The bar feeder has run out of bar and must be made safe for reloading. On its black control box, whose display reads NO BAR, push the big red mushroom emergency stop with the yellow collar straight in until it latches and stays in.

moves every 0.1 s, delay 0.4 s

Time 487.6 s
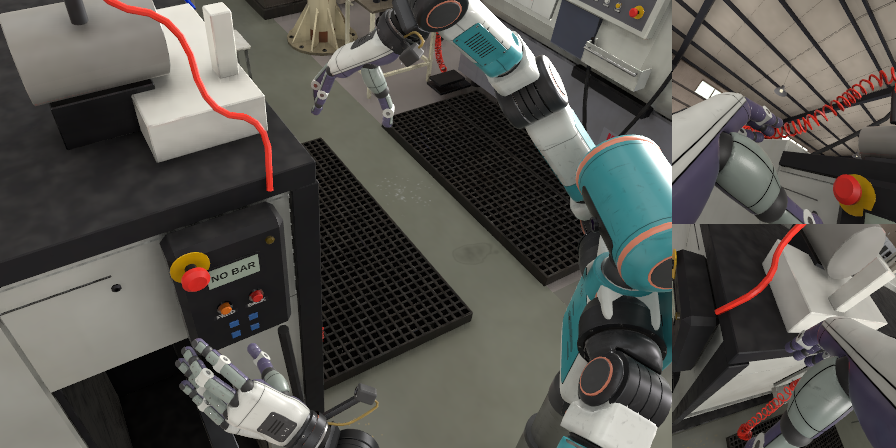C544 R505621441500600500404500529093t515490622i521603619m504605623r487605619l472602598e583627466 L464658357439494579551573545093t515510622i521396619m504395623r487395620l472399599e560733303

hold
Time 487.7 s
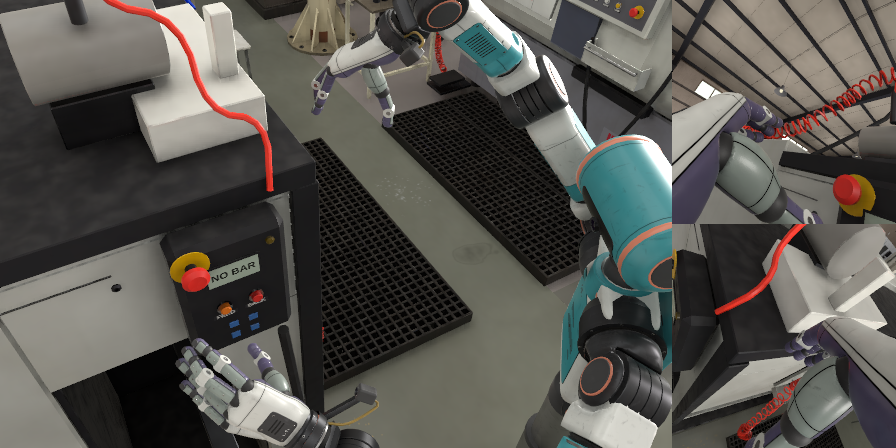C544 R505621441500600500404500529093t515490622i521603619m504605623r487605619l472602598e582627466 L464658357439494579551573545093t515510622i521396619m504395623r487395620l472399599e560733303

done
